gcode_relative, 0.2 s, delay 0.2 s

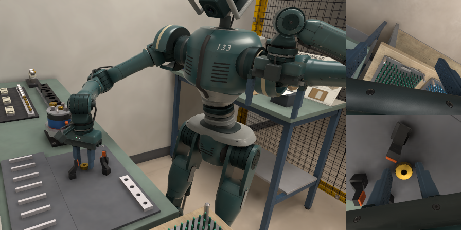R 496 -189 23, 0 0 -100, 41 -91 0, 38. L 253 291 302, 0 0 -100, 0 100 0, 110. Base. Camera 934 519 536, -72 -58 -38, -64 76 6

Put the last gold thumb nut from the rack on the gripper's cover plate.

T1 G91 G1 X0.0 Y0.0 Z0.0 A0.0 B0.0 C0.0 S0.2
